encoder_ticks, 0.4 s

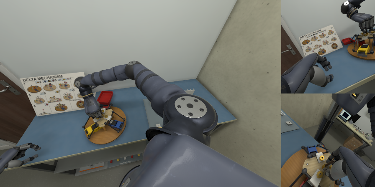R joints 82 33 -99 71 120 -94 -111, 494 -191 133, -5 -9 -99, -85 53 0, 8, tips 15 31 124, 15 64 125, 6 44 74, -10 40 66, -21 39 60. L joints 44 39 -51 74 106 -44 -40, 612 145 100, -1 -47 -88, -68 65 -34, 16, tips 15 -31 124, 24 -62 125, 6 -63 125, -10 -40 66, -21 -39 59. Torso joints 799. Base. Head -55 46. Camera 96 -65 662, 40 -58 -72, -82 -57 0
2977,2425,926,2853,3418,981,787,8,15,31,124,15,64,125,6,44,74,-10,40,66,-21,39,60,2548,2494,1467,2887,3254,1544,1591,16,15,-31,124,24,-62,125,6,-63,125,-10,-40,66,-21,-39,59,799,0,0,2048,1417,2568

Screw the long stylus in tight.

2975,2420,922,2847,3411,979,776,8,15,31,124,16,63,125,6,44,74,-10,40,65,-21,39,60,2549,2493,1467,2886,3255,1542,1590,17,15,-31,125,24,-63,125,6,-63,125,-10,-40,66,-21,-39,59,799,0,0,2048,1417,2568
